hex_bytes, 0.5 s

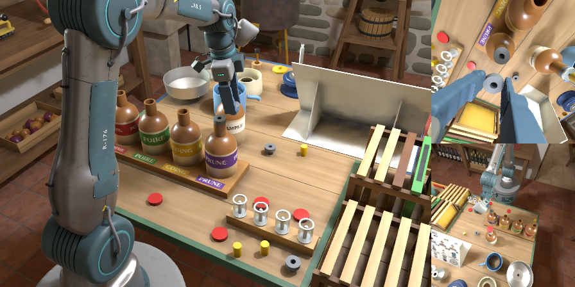R 26 566 917, 16 98 7, 19 -10 98, 33. Base. Camera 829, -3 61 79, 100 4 0

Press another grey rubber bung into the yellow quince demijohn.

D479A56908227DA909BE7800800800
